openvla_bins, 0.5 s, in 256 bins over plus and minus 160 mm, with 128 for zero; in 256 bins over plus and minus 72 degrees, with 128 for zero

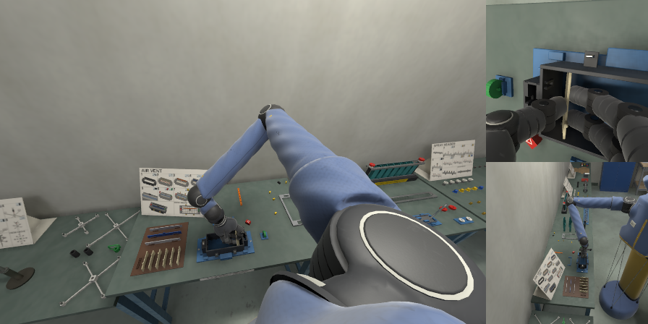R -36 393 840, 35 71 61, -92 39 8, 0, tips 0 -11 176, 15 10 178, -15 9 177. Base. Camera 877, 0 -80 -60

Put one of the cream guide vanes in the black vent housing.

128 128 128 128 128 128 12 128 118 130 128 137 130 128 137 130 128 128 128
